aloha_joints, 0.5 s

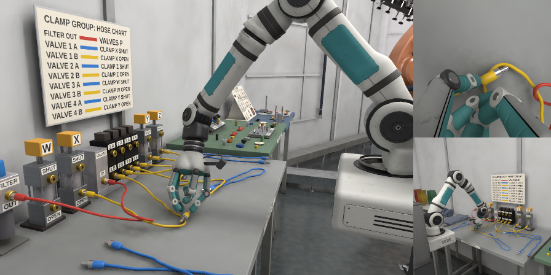R joints -1 32 112 37 48 -52, 529 118 29, -9 44 -89, 91 40 11, 23, tips 0 -16 146, -20 7 93, 16 21 146, -10 13 147, 12 4 124. Torso joints 670. Base. Camera 159 806 393, 40 -89 -22, -91 -41 1
[-0.012, 0.556, 1.951, 0.642, 0.838, -0.909, 0.15, 0.000, -0.016, 0.146, -0.020, 0.007, 0.093, 0.016, 0.021, 0.146, -0.010, 0.013, 0.147, 0.012, 0.004, 0.124, 0.670, 0.000, 0.000, 0.000]

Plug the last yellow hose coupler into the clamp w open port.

[-0.012, 0.575, 1.945, 0.641, 0.847, -0.944, 0.14, 0.000, -0.015, 0.146, -0.020, 0.007, 0.093, 0.016, 0.021, 0.146, -0.010, 0.013, 0.147, 0.013, 0.004, 0.124, 0.670, 0.000, 0.000, 0.000]
